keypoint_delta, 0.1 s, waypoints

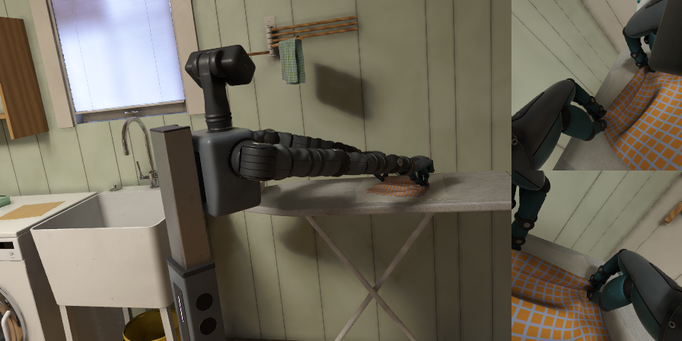R 540 450 1499, 44 83 35, 65 -56 51, 1, tips 15 32 124, 24 47 125, 7 49 126, -10 43 56, -22 42 51. L 436 448 1601, 43 89 15, -84 45 -29, 1, tips 15 -31 125, 24 -46 124, 7 -46 125, -10 -43 56, -22 -42 51. Camera 1357, -3 22 97, 99 12 0

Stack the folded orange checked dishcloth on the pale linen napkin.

R501500499503498502497503498t500503499i501507501m500506499r500498504l500500503 L501500500495502499503498502t501495498i501491502m500491500r500502503l501502503
